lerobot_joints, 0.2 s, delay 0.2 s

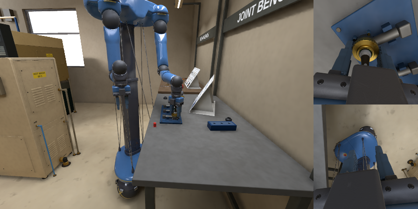R joints 20 -7 118 0 -111 0, 364 -318 147, 0 0 -100, -34 -94 0, 38. L joints -26 13 77 0 -90 -57, 469 22 49, 0 0 -100, -99 -12 0, 50. Torso joints 842. Base. Camera 1101 -675 424, -73 61 -31, 64 77 0
{"right_j1.pos": 19.7, "right_j2.pos": -7.0, "right_j3.pos": 118.1, "right_j4.pos": -0.1, "right_j5.pos": -111.1, "right_j6.pos": 0.4, "right_grip.pos": 40, "left_j1.pos": -26.4, "left_j2.pos": 13.0, "left_j3.pos": 76.8, "left_j4.pos": 0.2, "left_j5.pos": -89.9, "left_j6.pos": -56.8, "left_grip.pos": 53, "t1.pos": 841.8, "forward.pos": 0.0, "left.pos": 0.0, "turn_left.pos": 0.0}

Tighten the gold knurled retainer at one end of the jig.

{"right_j1.pos": 19.7, "right_j2.pos": -7.1, "right_j3.pos": 118.2, "right_j4.pos": -0.1, "right_j5.pos": -111.1, "right_j6.pos": 0.4, "right_grip.pos": 40, "left_j1.pos": -26.5, "left_j2.pos": 13.0, "left_j3.pos": 76.9, "left_j4.pos": 0.1, "left_j5.pos": -90.2, "left_j6.pos": -93.2, "left_grip.pos": 42, "t1.pos": 841.8, "forward.pos": 0.1, "left.pos": 0.0, "turn_left.pos": 0.0}
